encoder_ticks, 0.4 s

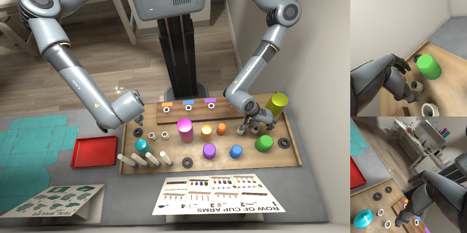R joints 99 50 -119 77 -53 94 10, 487 -196 314, -1 1 -100, -94 -34 0, 96, tips 17 -13 122, 29 106 123, 6 107 125, -18 107 121. L joints 36 50 -71 89 30 -89 137, 539 329 98, 0 1 -100, -17 -98 -1, 68, tips 17 -3 124, 27 -87 125, 6 -88 125, -13 -40 67. Torso joints 822. Base. Camera 848 23 948, -44 -9 -89, 9 99 -14
3170,2616,691,2926,1445,3119,2167,96,17,-13,122,29,106,123,6,107,125,-18,107,121,2460,2621,1242,3059,2386,1039,3602,68,17,-3,124,27,-87,125,6,-88,125,-13,-40,67,822,0,0,2048

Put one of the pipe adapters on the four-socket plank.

3172,2617,691,2926,1446,3121,2167,96,17,-13,122,29,106,124,6,107,125,-18,107,121,2459,2586,1207,3000,2379,1074,3618,50,17,-14,124,27,-78,125,6,-77,124,-13,-40,67,821,0,0,2048
